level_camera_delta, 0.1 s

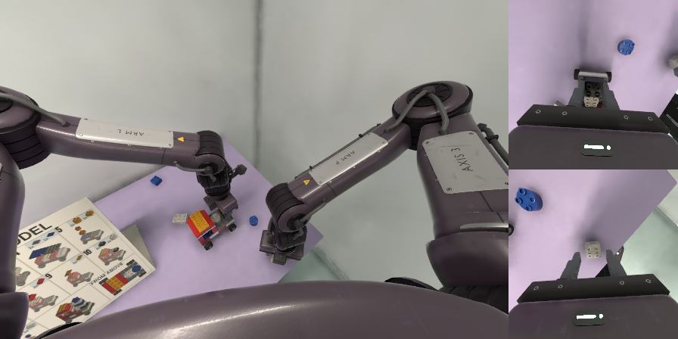R 73 615 138, 0 100 0, 97 0 -22, 48. L -99 576 266, 0 100 0, 64 0 -77, 31. Base. Camera 664, 0 80 60, 100 0 0

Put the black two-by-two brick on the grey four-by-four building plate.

R500500500 L499503500500500500487 B500500500
